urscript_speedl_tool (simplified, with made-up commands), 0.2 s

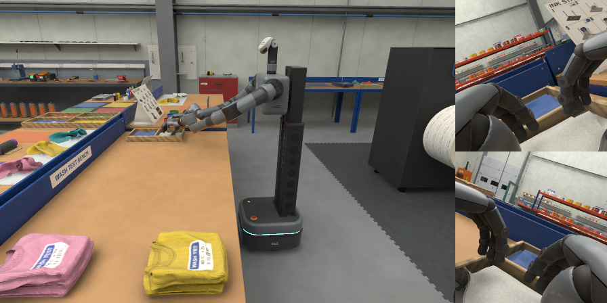R -391 541 1946, -34 85 -40, -88 -44 -18, 42, tips 17 17 124, 26 76 125, 6 76 124, -15 76 121. L -396 541 1863, -36 85 37, 90 43 -11, 42, tips 17 -17 123, 26 -76 124, 6 -77 124, -15 -76 121. Base. Camera 606, 0 35 94, 100 -1 0

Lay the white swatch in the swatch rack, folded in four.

right: speedl(in_tool([0.000, 0.000, 0.000, 0.00, 0.00, 0.00]), a=5)
right: rq_move(145)
right: set_thumb([0.000, 0.000, 0.000])
right: set_index([0.000, 0.000, 0.000])
right: set_middle([0.000, 0.000, 0.000])
right: set_ring([0.000, 0.000, 0.000])
left: speedl(in_tool([0.000, 0.000, 0.000, 0.00, 0.00, 0.00]), a=5)
left: rq_move(144)
left: set_thumb([0.000, 0.000, 0.000])
left: set_index([0.000, 0.000, 0.000])
left: set_middle([0.000, 0.007, 0.001])
left: set_ring([0.000, 0.000, 0.000])
set_base([0.000, 0.000, 0.00])
